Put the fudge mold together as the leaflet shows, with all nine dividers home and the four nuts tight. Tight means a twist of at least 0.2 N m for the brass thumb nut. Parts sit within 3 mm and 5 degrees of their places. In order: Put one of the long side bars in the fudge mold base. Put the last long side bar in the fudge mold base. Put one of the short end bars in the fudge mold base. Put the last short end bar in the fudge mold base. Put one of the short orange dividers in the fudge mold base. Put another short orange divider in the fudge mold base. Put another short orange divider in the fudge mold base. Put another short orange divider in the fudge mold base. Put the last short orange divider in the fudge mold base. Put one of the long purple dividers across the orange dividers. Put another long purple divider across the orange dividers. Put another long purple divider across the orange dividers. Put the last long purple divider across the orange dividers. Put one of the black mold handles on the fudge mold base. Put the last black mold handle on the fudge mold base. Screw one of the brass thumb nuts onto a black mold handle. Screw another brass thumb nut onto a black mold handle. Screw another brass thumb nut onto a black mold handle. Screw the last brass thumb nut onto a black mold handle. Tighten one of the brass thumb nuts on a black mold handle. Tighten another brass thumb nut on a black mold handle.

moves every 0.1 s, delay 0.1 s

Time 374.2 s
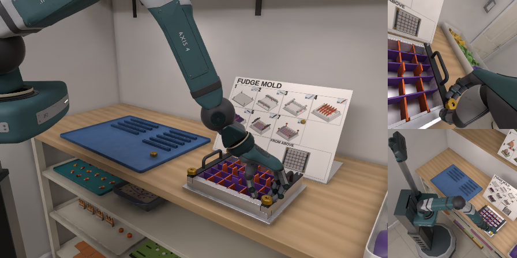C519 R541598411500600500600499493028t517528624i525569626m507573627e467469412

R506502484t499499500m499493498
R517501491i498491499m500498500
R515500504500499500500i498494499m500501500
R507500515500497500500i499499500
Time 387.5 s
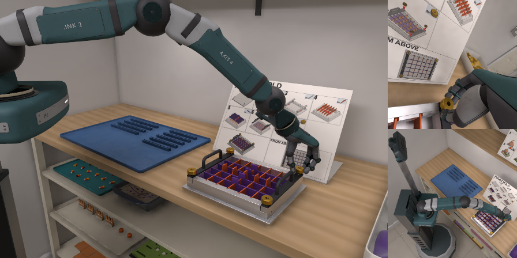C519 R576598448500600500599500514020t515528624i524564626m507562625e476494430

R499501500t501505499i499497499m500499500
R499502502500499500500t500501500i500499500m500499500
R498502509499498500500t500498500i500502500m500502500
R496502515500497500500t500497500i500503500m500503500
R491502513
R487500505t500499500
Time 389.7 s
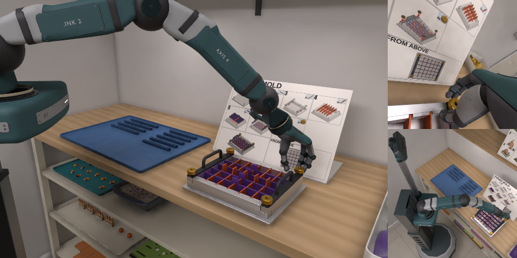C519 R573598449501600500599499515030t516527624i525569626m507575627e476491430

R509501483i498495499m499489497
R518501494i498490498m500495499
R515501508500499500500i498492498m500501500
R505500518500498500500i500498499m500503501
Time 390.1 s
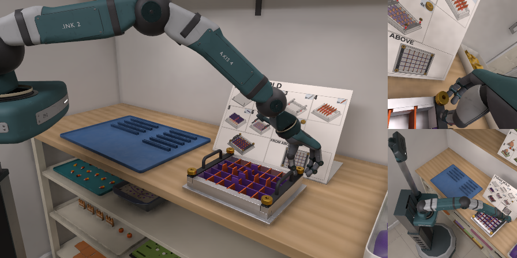C519 R578598444499600500599501513023t515527624i524567625m506563624e477497428

R499499522500497499500i500501500
R497500523500497499500t505502500
R489500515500498500500t508507499m500501500
R481499502t506508499
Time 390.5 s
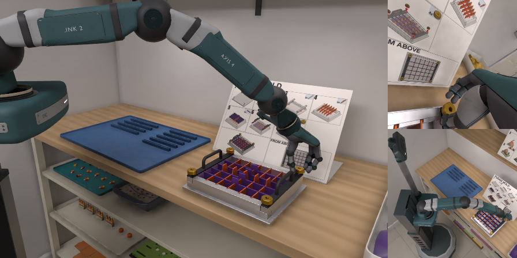C519 R577598453500600500599500517028t513523625i524566625m506566625e476496432

R485498489500501500500t502503500
R496499481500503500500t499500500
R501501476500504500500m499492498
R501501476500504501500m499489497
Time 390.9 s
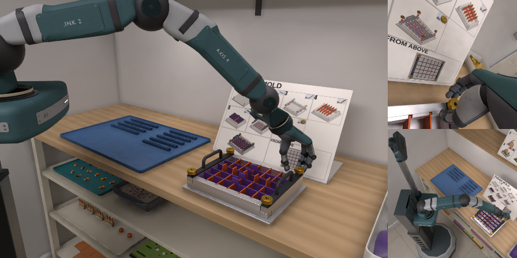C519 R573598449500600500599500515029t516528624i524569626m507575627e475491430

R509501484m499490497
R518502496i498490499m500496499
R515502509500499500500i499492499m500501501
R505501518500497499500i500498500
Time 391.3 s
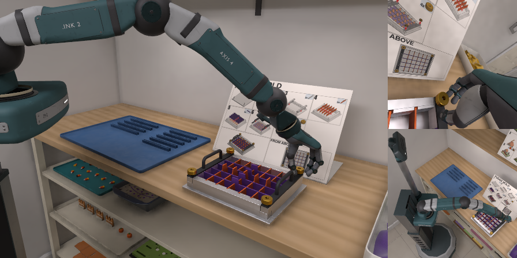C519 R578598445499600500599501513023t515527624i524567625m506564624e477497429

R499499522500497499500i500501500
R498500523500497500500t506504500m500501500
R490501514500498500500t507508500m500501500
R481501500t505509499
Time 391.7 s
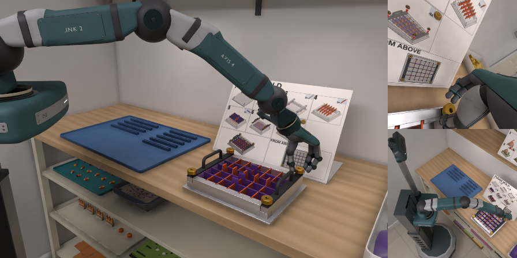C519 R577598453500600500599500517028t514524625i524566625m506566625e476496432

R485498487500502499500t501503500
R496498480500503500500t499500500
R500500476500504501500t498498500m499493498
R500500476500504501500m499490497
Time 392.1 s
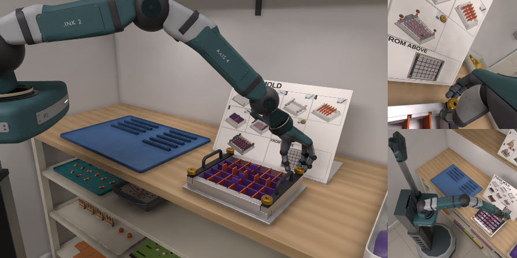C519 R573598449500600500599500515028t516528624i524569626m507574627e476491430

R508501484m500491497
R517502496i498490498m500497499
R515502510500499500500i499491498m500501500
R505501518500497500500i500498500m500502501
